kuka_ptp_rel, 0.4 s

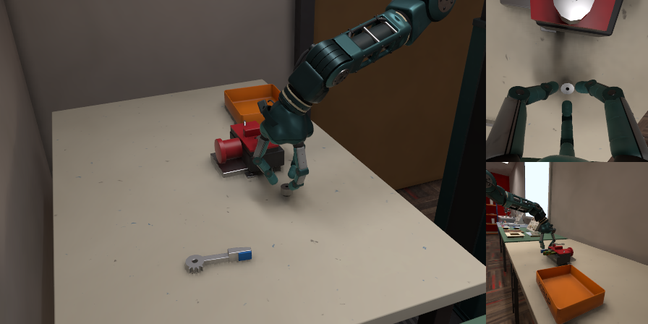R joints -19 13 66 -31 -50 -128, 488 93 40, 0 1 -100, -94 33 0, 32, tips 0 -25 152, 21 12 152, -21 12 151. Torso joints 845. Base. Camera 782 850 535, -23 -84 -49, -96 28 -3

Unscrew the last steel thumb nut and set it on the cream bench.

PTP_REL {A1 -0.37, A2 6.97, A3 4.00, A4 -3.51, A5 -33.37, A6 28.79}
GRIP(41.8)
SET_index({index_x 0.4, index_y 0.1, index_z 1.0})
